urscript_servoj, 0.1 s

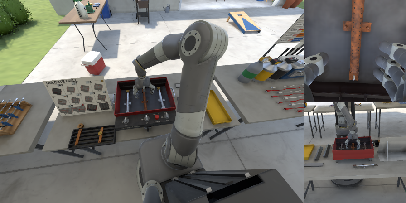R joints 28 29 43 112 -41 58 -69, 548 64 122, 0 -1 -100, 13 99 -1, 91, tips 0 -64 177, 30 52 178, 0 50 178, -30 50 178. Torso joints 656. Base. Head -15 55. Camera 10 138 774, 55 -15 -82, -26 -97 0
servoj([0.4885, 0.4981, 0.7560, 1.9523, -0.7235, 1.0156, -1.2042])
rq_move(102)
set_thumb([0.000, -0.064, 0.177])
set_index([0.030, 0.052, 0.178])
set_middle([0.000, 0.050, 0.178])
set_ring([-0.030, 0.050, 0.178])
set_torso([0.656])
set_base([0.000, 0.000, 0.0000])
set_head([-0.2626, 0.9597])

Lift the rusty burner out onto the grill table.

servoj([0.4770, 0.5154, 0.7424, 1.9629, -0.7333, 0.9830, -1.1781])
rq_move(135)
set_thumb([0.000, -0.054, 0.177])
set_index([0.030, 0.040, 0.178])
set_middle([0.000, 0.038, 0.178])
set_ring([-0.030, 0.038, 0.178])
set_base([0.000, 0.000, -0.0005])
set_head([-0.2654, 0.9593])
